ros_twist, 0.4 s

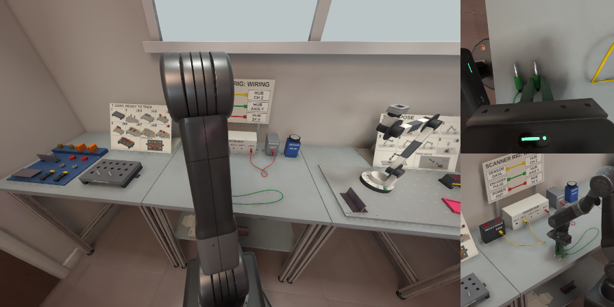R 410 13 15, 2 14 -99, 100 -6 1, 13. Base. Head -6 36. Camera -82 -8 589, 80 -8 -59, -10 -100 0

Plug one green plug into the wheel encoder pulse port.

twist: {linear: {x: 0.008, y: -0.024, z: 0.104}, angular: {x: 0.00, y: 0.00, z: -0.02}}
gripper: {position: 0.006}
cmd_vel: {linear: {x: 0.000, y: 0.000}, angular: {z: 0.000}}
head: {pan: 0.00, tilt: 0.00}
